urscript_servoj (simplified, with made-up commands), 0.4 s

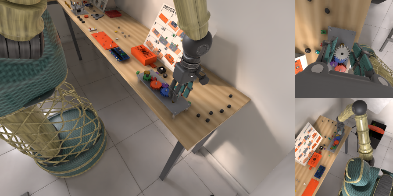R joints 158 22 -30 123 -14 -28 73, 507 -540 121, 0 1 -100, -99 11 0, 47. Torso joints 563. Base. Camera 128 -789 568, 42 50 -75, 81 -58 7
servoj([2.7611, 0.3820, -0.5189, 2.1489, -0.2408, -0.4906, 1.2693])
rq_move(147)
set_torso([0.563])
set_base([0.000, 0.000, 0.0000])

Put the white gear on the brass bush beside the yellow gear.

servoj([2.7374, 0.3901, -0.5196, 2.1424, -0.2466, -0.4696, 1.2692])
rq_move(170)
